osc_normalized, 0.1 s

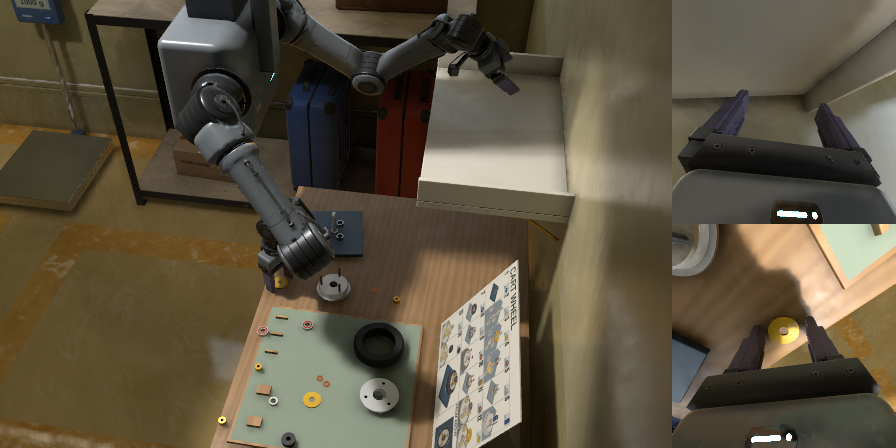R 123 -152 12, 0 0 -100, -52 -85 0, 57. L 663 243 462, 59 38 -71, -22 92 31, 94. Base. Camera 529 -1406 1459, -14 71 -69, 98 18 -2

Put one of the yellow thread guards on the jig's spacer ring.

[0.000, 0.000, 0.000, 0.000, 0.000, 0.000, 0.35, 0.000, 0.000, 0.000, 0.000, 0.000, 0.000, -1.00, 0.000, 0.000, 0.000]
